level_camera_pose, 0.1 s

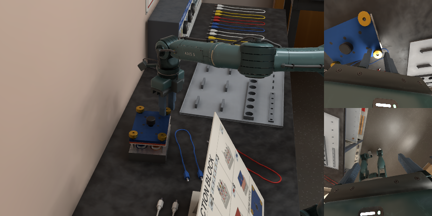R 781 562 1644, 0 100 0, 94 0 35, 110. L 29 791 1284, 0 100 -1, 60 0 80, 35. Base. Camera 889, 1 52 85, 100 -2 0
R695640661500600500594500535110 L507698571500600499560500580035 B500500500

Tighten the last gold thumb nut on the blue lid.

L507698571500600500516500599035
